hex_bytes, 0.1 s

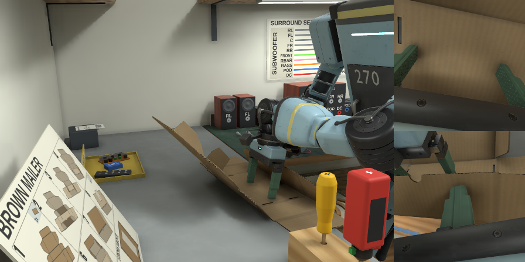R 203 356 1063, -75 35 -57, -61 0 80, 0. L 164 394 942, -17 98 -6, -33 0 94, 110. Base. Camera 1230, -1 24 97, 100 3 0

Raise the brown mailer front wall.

7F680D8038027FC7FAFF8800800800800800800000800800800
